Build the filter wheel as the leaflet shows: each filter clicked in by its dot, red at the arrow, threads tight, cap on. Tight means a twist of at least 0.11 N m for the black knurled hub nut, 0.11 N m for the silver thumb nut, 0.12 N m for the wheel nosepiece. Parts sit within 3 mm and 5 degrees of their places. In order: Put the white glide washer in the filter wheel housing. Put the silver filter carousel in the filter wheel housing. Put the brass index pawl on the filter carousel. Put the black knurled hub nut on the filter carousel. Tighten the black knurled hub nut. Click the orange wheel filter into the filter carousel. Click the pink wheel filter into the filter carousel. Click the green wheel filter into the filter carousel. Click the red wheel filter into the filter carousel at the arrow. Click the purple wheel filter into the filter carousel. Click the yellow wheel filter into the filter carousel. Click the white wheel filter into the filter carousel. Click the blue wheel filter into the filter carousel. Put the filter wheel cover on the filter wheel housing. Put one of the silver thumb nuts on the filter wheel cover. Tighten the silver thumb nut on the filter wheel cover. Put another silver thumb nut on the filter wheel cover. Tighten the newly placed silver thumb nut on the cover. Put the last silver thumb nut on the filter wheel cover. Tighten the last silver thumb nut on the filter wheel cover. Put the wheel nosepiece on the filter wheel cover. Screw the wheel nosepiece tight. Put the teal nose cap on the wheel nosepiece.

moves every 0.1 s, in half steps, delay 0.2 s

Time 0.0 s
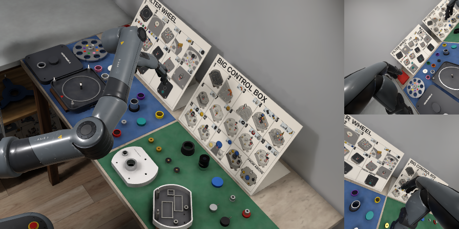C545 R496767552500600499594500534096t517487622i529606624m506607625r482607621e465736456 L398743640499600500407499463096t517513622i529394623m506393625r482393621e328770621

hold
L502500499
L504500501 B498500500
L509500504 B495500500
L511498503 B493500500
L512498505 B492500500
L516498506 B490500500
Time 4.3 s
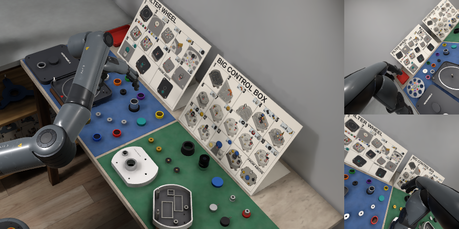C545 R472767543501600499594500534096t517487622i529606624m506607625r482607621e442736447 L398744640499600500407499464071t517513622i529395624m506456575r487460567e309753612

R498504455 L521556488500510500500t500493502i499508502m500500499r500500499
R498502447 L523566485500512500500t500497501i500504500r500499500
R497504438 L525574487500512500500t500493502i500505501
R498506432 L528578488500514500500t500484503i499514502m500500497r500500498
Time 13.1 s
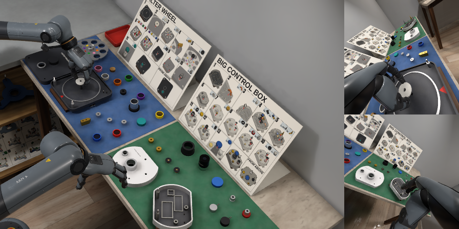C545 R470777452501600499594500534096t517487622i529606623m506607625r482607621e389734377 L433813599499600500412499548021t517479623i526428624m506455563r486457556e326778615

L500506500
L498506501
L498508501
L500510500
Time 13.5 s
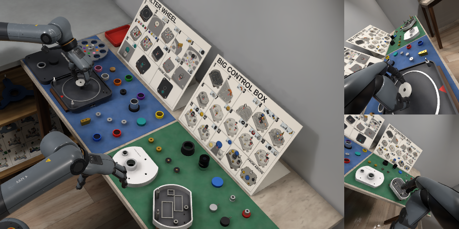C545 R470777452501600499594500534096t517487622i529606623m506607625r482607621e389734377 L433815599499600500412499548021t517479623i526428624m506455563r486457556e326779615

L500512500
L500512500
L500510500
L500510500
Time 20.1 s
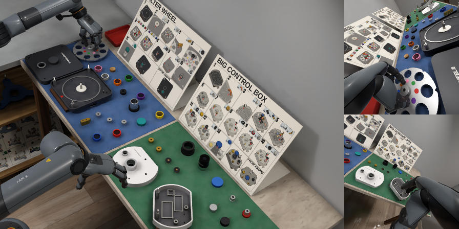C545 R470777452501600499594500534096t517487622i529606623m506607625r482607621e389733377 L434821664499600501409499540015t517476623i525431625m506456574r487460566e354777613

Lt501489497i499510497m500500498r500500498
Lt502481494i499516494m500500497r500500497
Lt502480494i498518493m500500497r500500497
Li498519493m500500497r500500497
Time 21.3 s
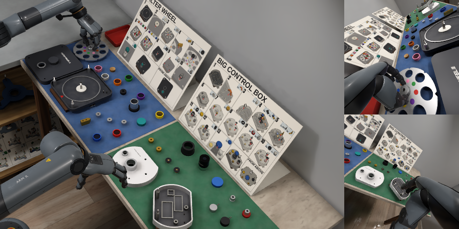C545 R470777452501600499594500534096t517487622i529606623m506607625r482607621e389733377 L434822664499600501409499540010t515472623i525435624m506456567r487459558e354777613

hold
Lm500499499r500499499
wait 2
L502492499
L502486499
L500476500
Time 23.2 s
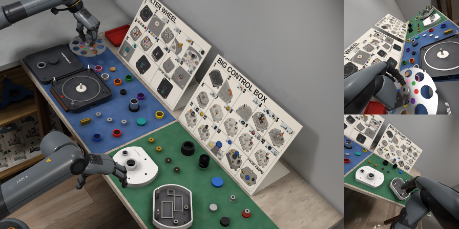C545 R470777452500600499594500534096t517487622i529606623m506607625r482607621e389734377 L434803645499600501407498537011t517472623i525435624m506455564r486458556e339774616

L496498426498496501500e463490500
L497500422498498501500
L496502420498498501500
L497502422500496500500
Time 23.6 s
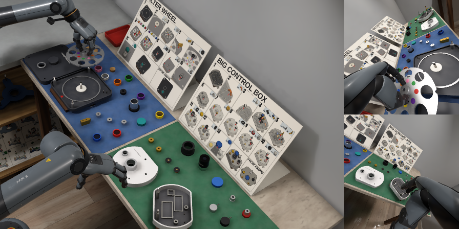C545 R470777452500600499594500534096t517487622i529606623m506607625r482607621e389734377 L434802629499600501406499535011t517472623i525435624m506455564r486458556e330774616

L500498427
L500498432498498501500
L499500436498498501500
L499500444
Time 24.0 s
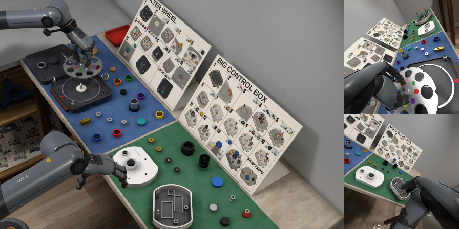C545 R470777452500600499594500534096t517487622i529606623m506607625r482607621e389733377 L433803612499600501406499533011t517472623i525435624m506455564r486458556e325772616

L499502452500498500500
L500510463
L501518473
L500520485498500499500
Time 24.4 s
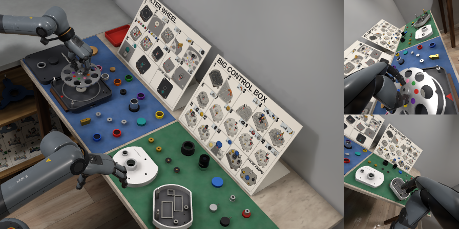C545 R470777452500600499594500534096t517487622i529606623m506607625r482607621e389733377 L433804601499600501405499531011t517472623i525435624m506455564r486458556e324772616

L501520496
L500516500
L500510500
L500504500
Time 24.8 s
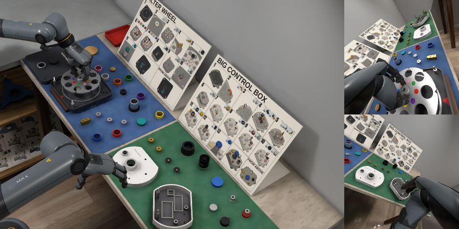C545 R470777452501600499594500534096t517487622i529606623m506607625r482607621e389733377 L433808598499600500405499531011t517472623i525435624m506455564r486458556e323774616

hold
hold
hold
L498498501502504499500
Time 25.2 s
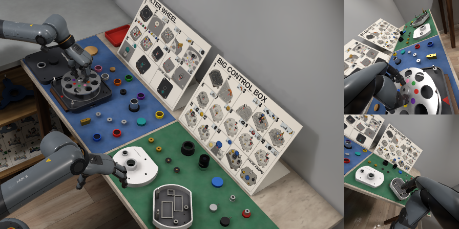C545 R470777452500600499594500534096t517487622i529606623m506607625r482607621e389733377 L434809598499600500405499531011t517472623i525435624m506455564r486458556e323774616

L497498503502508499500
L497500503500508500500
L500502500
L500502500
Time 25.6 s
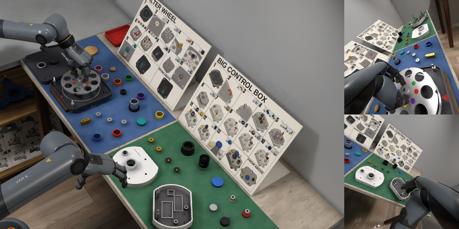C545 R470777452500600499594500534096t517487622i529606623m506607625r482607621e389733377 L433809599500600501406499535011t517472623i525435624m506455564r486458556e323774616

L499504498
L498504499
L498504499
L500504500
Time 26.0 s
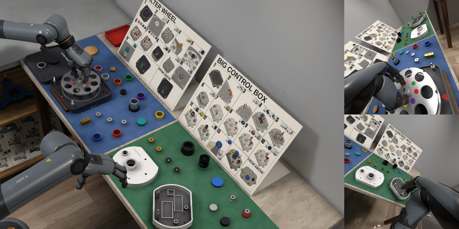C545 R470777452500600499594500534096t517487622i529606623m506607625r482607621e389733377 L433810599500600501407499536011t517472623i525435624m506455564r486458556e323775616

L500508500
L498508501
L498508501
L498508501
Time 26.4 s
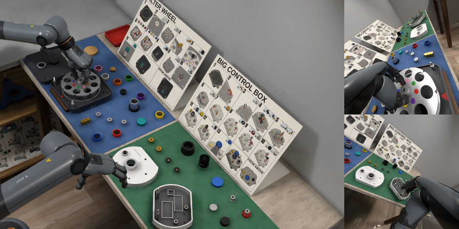C545 R470777452500600499594500534096t517487622i529606623m506607625r482607621e389733377 L433812599500600501407499535011t517472623i525435624m506455564r486458556e323775616

L498510501
L500510500t503480494i498518494
L500512500
L498510501
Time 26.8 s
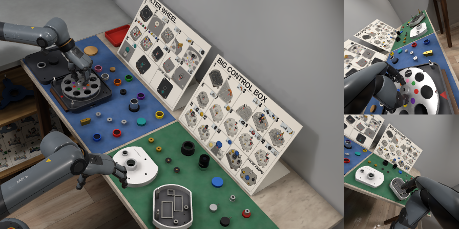C545 R470777451500600499594500534096t517487622i529606623m506607625r482607621e389733377 L433814599500600500407499536011t517472623i525435624m506455564r486458556e323776615

L498508501e498496501
L500508500e501496502
L501506502
L501504502
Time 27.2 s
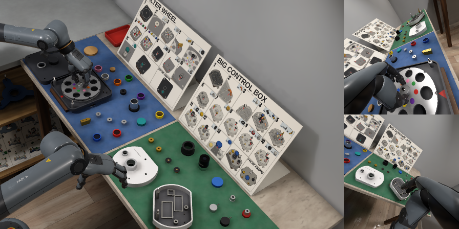C545 R470777451500600499594500534096t517487622i529606623m506607625r482607621e389733377 L433816599499600501407499536010t516471623i525434625m506455564r486458556e323777615

L501502502
L501504502
hold
L500502500
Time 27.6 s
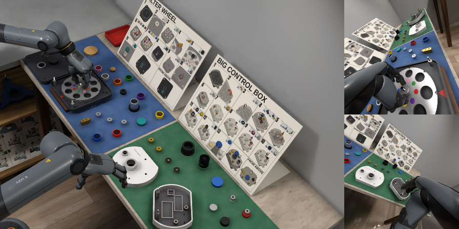C545 R470777451501600499594500534096t517487622i529606623m506607625r482607621e389734377 L433818599500600500407499536010t516471623i525434625m506455564r486458556e323777615

hold
L500502500
hold
L500504500
L500500500
hold
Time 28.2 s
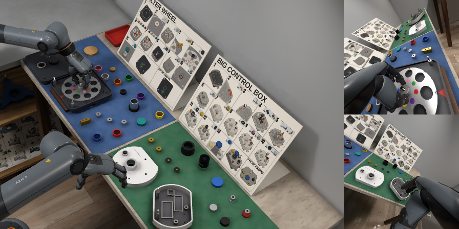C545 R470777451501600499594500534096t517487622i529606623m506607625r482607621e389734377 L433818599500600501406500535010t516472623i525434624m506455564r486458556e323777615

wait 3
Lt505481494i498519493
L501500502500498500500t505485496i499515495
Lt505488497i499512497
L501500502500496500500t504490497i499510497
L500500500t503491498i499509498
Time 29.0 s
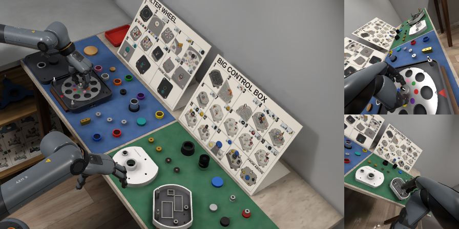C545 R470777451501600499594500534096t517487622i529606623m506607625r482607621e389734377 L433818599500600500406500535011t517472623i525434624m506455564r486458556e323777615

Lt502492498i499508498
Lt502493498i499507498
hold
hold
Lt501494499i499506499
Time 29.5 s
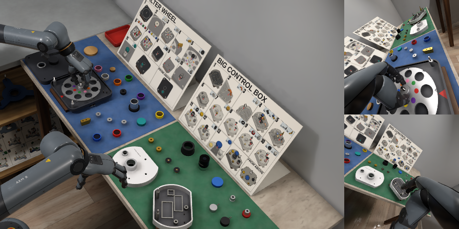C545 R470777452501600499594500534096t517487622i529606623m506607625r482607621e389734377 L433818599500600500406500533012t518473623i525434625m506455564r486458556e322777615

L500500500500502500500
L500500500500506500500r500500501
L500500500501508502500m500500501
L500502500501506502500
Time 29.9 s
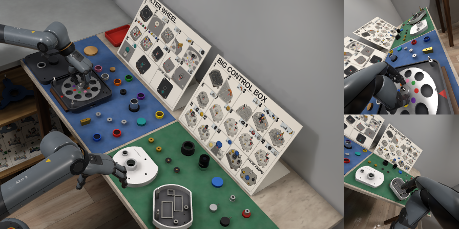C545 R470777451501600499594500534096t517487622i529606623m506607625r482607621e389734377 L433818599500600500406500534012t518473623i525434625m506455564r486458556e322777615

L500502500500504500500
hold
L499502498500502500500
hold
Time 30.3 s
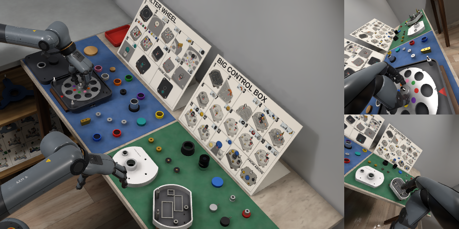C545 R470777451501600499594500534096t517487622i529606623m506607625r482607621e389734377 L433818599499600501408499538012t518473623i525434625m506455564r486458557e323777615

L500500500
hold
hold
L498500501500502500500
hold
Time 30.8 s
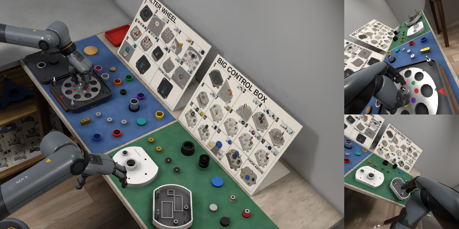C545 R470777452501600499594500534096t517487622i529606623m506607625r482607621e389734377 L433818599499600501408499539012t518473623i525434625m506455565r486458557e323778615

L499502502500502500500t500494499
Lt500496499i500504499
Lt500499500i500501500
Lt500501500i500499500
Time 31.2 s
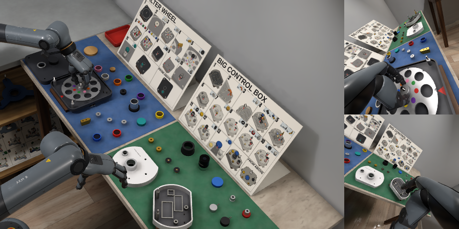C545 R470777451500600499594500534096t517487622i529606623m506607625r482607621e389734377 L433818599500600500408499540012t518473623i525434625m506455565r486458557e323778615

Lt500502500i500499500
Lt500502500i500499500
Lt500503500i500498500
Lt500506500i500494500m500501502r500501502
Li501494499m500501505r500501505
Li500496499m500501507r500502506
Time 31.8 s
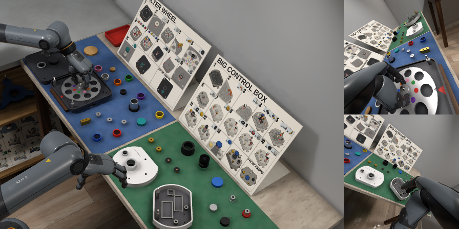C545 R470777451501600499594500534096t517487622i529606623m506607625r482607621e389734377 L433818599499600500408499540016t517475623i526431625m506455565r486458557e323778615

Li500499500m500500506r500501505
Lm500500505r500501504
Li500501500r500500503
Li500501500
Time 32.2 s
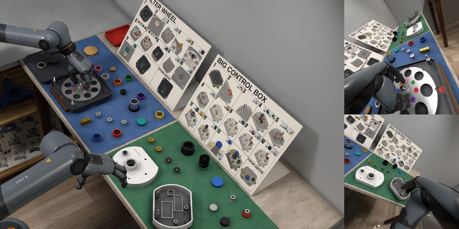C545 R470777452501600499594500534096t517487622i529606623m506607625r482607621e389734377 L433818599499600500408499540023t517480623i526425625m506456572r487460563e323778615

Lm500500501
hold
L499498498
L499492498
L500482500
L500468500
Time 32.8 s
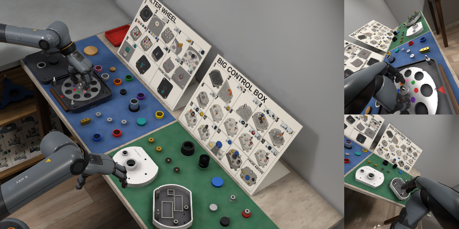C545 R470777452501600499594500534096t517487622i529606623m506607625r482607621e389734377 L433818599499600500408499540023t517481623i526426625m506456575r487460566e323778615

L499456498t500499500i500501500
L502446485500504500500t499500500
L507446467500508500500
L513464444500514500500t500496499i500504499m500500499r500500499
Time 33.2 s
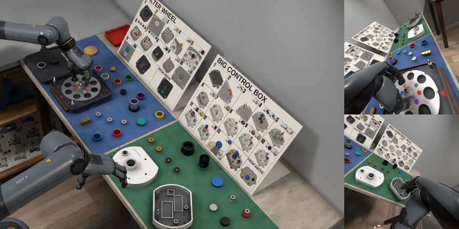C545 R470777452500600499594500534096t517487622i529606623m506607625r482607621e389734377 L433812599500600501408499540023t517481623i526427625m506456575r487460566e324775616

L516486425500518500500t501500500i500501500m500500501r500500501
L517496418500520500500t501497500i500503500m500500499r500500499
L517498420500520500500t500499501i500500501m500500501r500500501
L517498418500520500500t500498500i500502500m500500499r500500499
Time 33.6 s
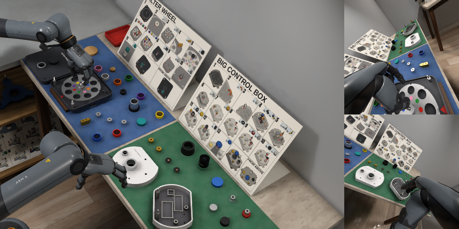C545 R470777452501600499594500534096t517487622i529606623m506607625r482607621e389734377 L435804587500600501413499549019t517479623i526429624m506456575r487460566e330776616

L517500420500518500500t500495499i500505499m500500497r500500498
L520504424500518500500t500499500i500501500m500500501r500500501
L519512428498518501500m500500501
L513530442498514501500
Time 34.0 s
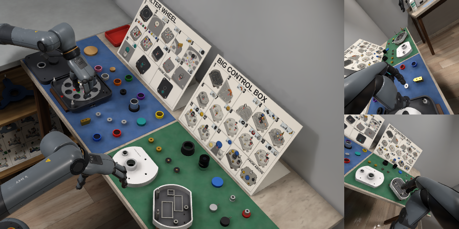C545 R470777452501600499594500534096t517487622i529606623m506607625r482607621e389734377 L439804570499600501421499561016t517476623i525432625m506456574r487460565e341780615

L508546462499508498500i500501500
L505550480499504498500i500501500
L502550493t500499500i500500499
L500548500i500499500
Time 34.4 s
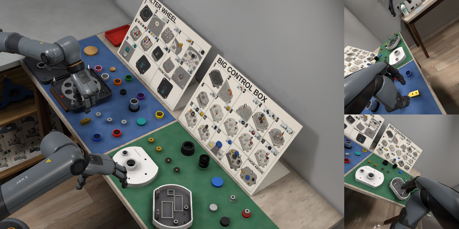C545 R470777451500600499594500534096t517487622i529606623m506607625r482607621e389734377 L443810558499600501428499569016t517476624i525431625m506456575r487460567e349785612

L501542502
L502534499
L502526499i500501500
L500516500
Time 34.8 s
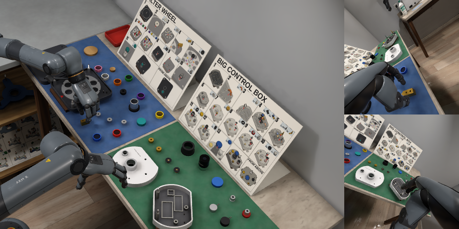C545 R470777452501600499594500534096t517487622i529606623m506607625r482607621e389734377 L443820557499600501428499569015t517476624i526431625m506456575r487460567e348789611

L500510500
hold
hold
hold
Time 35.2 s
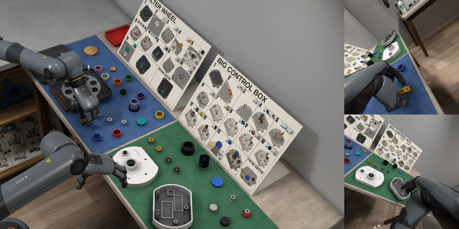C545 R470777452501600499594500534096t517487622i529606623m506607625r482607621e389734377 L443824557500600501428499569015t517476623i525432625m506456575r487460567e347791611

Lt500499500i500501500
L498500501t500495499i500505499m500500499r500500498
Lt500498500i500502500m500500501r500500499
Lt500497500i500502500m500500501
L500500500t500493499i499506499m500500498r500500498
Lt500499500i500501500m500500499r500500501
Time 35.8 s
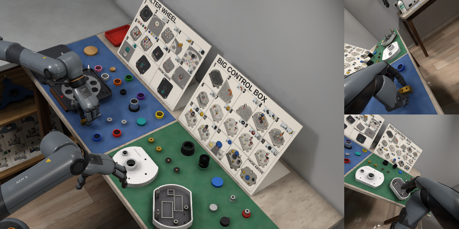C545 R470777452501600499594500534096t517487622i529606623m506607625r482607621e389734377 L443824557500600501428499569010t517473623i525435624m506456574r487460566e347791611

Lt500496499i500505499m500500499r500500499
Lt500499501i500502501m500500501r500500502
Lr500500501
L500500500t500498501i500503501m500500501
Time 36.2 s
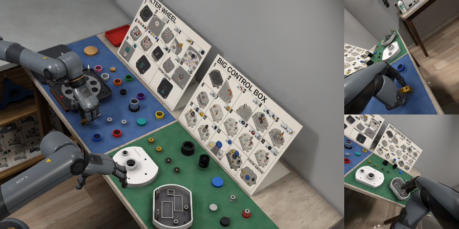C545 R470777452501600499594500534096t517487622i529606623m506607625r482607621e389734377 L443824557500600501428499569005t517469623i525438624m506456574r487460566e347791611

Lt500496500i500504500
Lt500498499i500502499
Lt500494498i499506497m500500499r500500499
Lt501489497i499510496m500500497r500500497
